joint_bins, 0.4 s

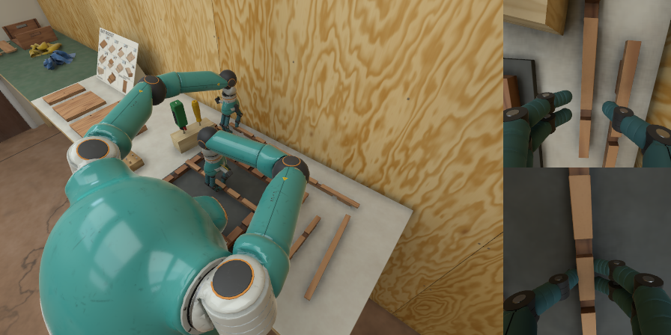R joints 98 5 -79 82 80 -85 -82, 347 170 41, 4 1 -100, -100 0 -4, 12, tips 0 -16 144, 12 12 146, -12 13 146. L joints 93 57 -89 56 -77 76 17, 607 348 64, 0 0 -100, 100 1 0, 34, tips 0 26 146, 12 -25 147, -12 -25 147. Torso joints 465. Base. Camera -32 -346 794, 50 46 -73, 65 -76 -3

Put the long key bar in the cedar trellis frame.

126 129 129 131 130 128 128 0 128 128 128 128 128 128 128 128 128 128 129 128 129 128 128 129 68 128 128 128 128 128 128 128 128 128 128 128 128 128
